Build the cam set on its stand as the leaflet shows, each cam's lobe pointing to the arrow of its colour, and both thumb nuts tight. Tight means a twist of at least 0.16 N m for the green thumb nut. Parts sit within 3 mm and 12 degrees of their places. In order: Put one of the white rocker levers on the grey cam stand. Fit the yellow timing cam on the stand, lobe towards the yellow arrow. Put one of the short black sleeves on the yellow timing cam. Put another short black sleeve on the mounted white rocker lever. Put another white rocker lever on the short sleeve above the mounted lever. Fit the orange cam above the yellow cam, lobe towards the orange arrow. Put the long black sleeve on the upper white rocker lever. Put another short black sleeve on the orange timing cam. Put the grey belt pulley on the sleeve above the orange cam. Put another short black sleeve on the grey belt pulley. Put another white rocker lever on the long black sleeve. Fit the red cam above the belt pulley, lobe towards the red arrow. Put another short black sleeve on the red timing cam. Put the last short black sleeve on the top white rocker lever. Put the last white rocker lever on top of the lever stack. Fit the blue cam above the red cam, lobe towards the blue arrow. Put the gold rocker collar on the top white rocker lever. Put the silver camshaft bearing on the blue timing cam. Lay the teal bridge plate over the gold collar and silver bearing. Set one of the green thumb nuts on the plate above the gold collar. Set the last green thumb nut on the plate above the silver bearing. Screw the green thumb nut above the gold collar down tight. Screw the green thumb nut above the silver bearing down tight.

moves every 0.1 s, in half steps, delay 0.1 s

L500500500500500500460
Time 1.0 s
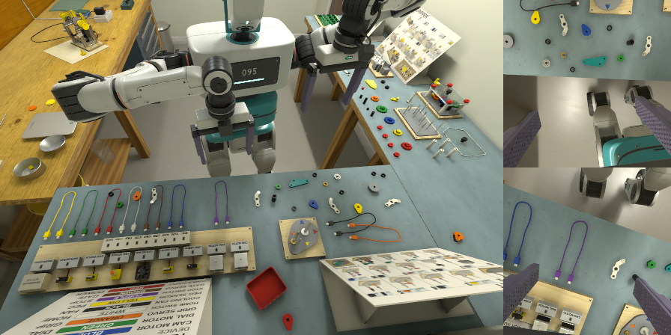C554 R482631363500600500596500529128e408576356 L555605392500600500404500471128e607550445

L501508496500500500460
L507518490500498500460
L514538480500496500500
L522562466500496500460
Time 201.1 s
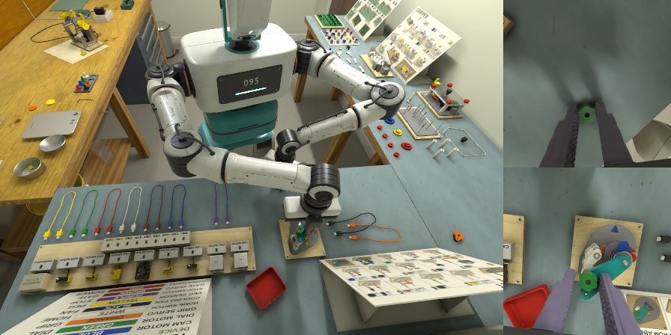C554 R538660316500600499598500519034e465594335 L529690372500600500415500553023e597598391

R500500500501392501466
R500500500500418500500
R500500500500450500500
R499500499499476501500
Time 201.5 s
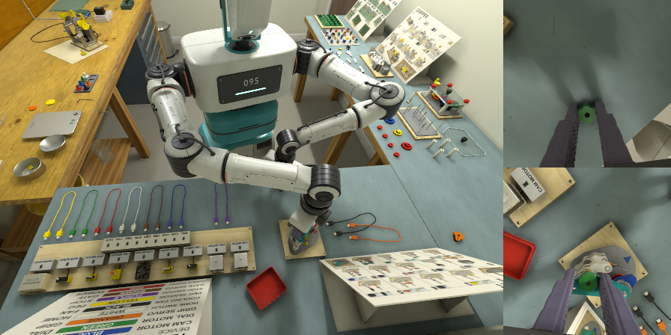C554 R538660316500600500558500582026e465594335 L529690372500600500415500553023e597598391

hold
hold
hold
hold
R499500499500534500500
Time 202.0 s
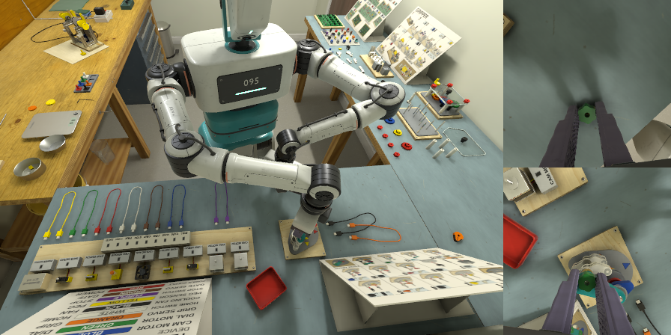C554 R538660317500600500548500587023e465594335 L529690372500600500415500553023e597598391

R499500499500570500500
R497500497500594500500
R497500497500608500500
R497500497500614500500
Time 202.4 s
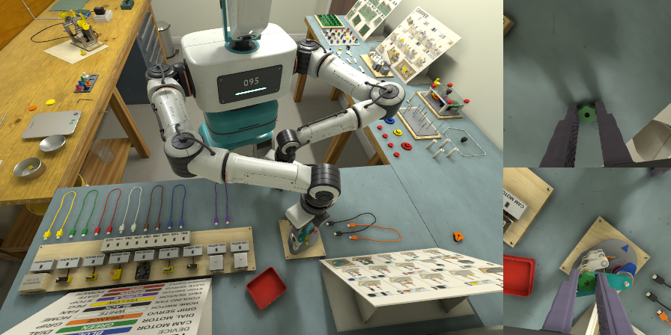C554 R538660317500600500587500549023e465594335 L529690372500600500415500553023e597598391

R497500497500614500500
R497500497500614500500
R497500497500616500500
R497500497500616500500
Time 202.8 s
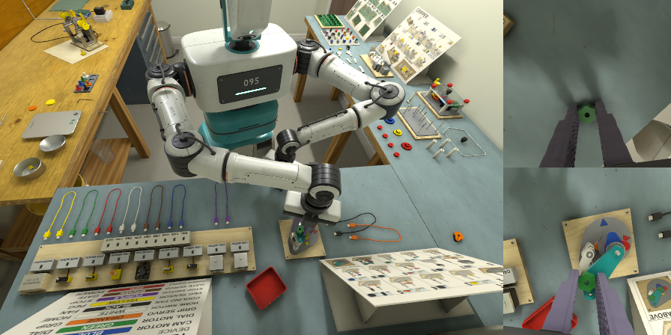C554 R538660317500600500594500466023e465594335 L529690372500600500415500553023e597598391

R497500497500614500500
R497500497500614500500
R497500497500616500500
R496500499500616500500
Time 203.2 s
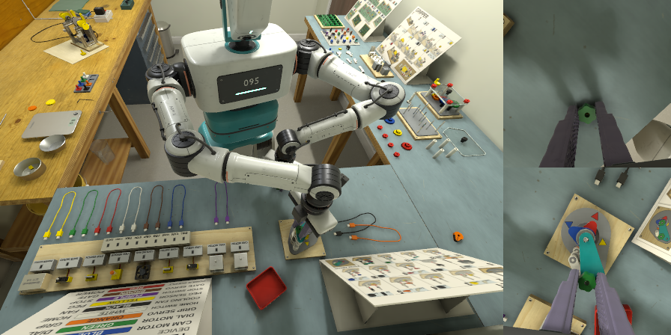C554 R538660316500600500536500407023e465594335 L529690372500600500415500553023e597598391

R496500499499614501500
R496500499499614501500
R496500499500614500500e500488500
R496500499500614500500
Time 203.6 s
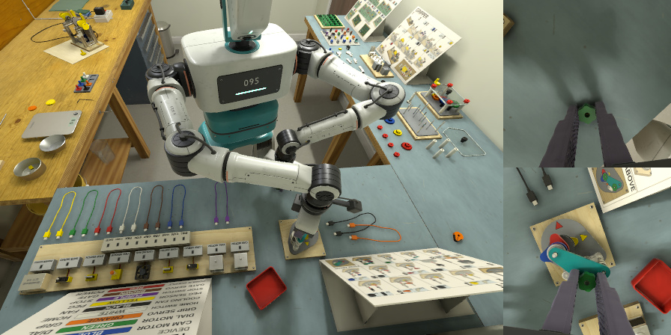C554 R538660316500600500452500412023e465593335 L529690372500600500415500553023e597598391

R496500499501616501500
R496500499501616501500
R496500499500614500500
R497500500500614500500
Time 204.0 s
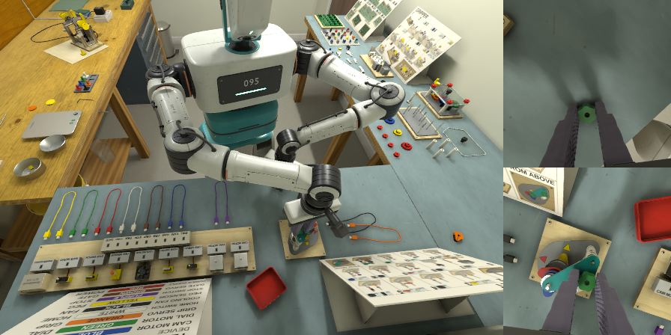C554 R538660316500600500402500479023e465592335 L529690372500600500415500553023e597598391

R497500500500616500500
R497500500500616500500
R497500500500614500500
R499500499500614500500
